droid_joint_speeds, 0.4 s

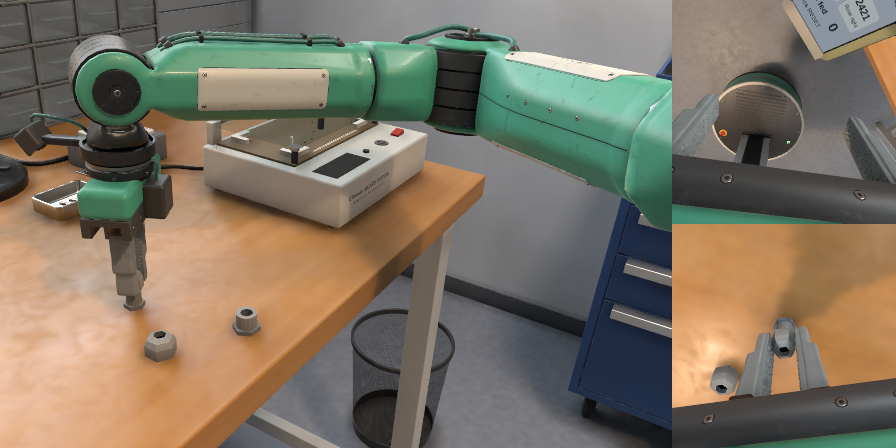R joints 43 83 -41 95 85 -93 -155, 494 -608 37, 0 0 -100, -26 -96 0, 20. L joints 104 6 -75 76 -79 108 -106, 574 -62 281, 0 0 -100, 0 -100 0, 110. Torso joints 556. Camera 444 3 403, -24 -86 -45, -97 24 6

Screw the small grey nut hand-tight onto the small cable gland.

[0.00, 0.00, 0.00, 0.00, -0.01, 0.01, 0.00, 1.00, 0.00, 0.00, 0.00, 0.00, 0.00, 0.00, 0.00, 0.00, 0.000]
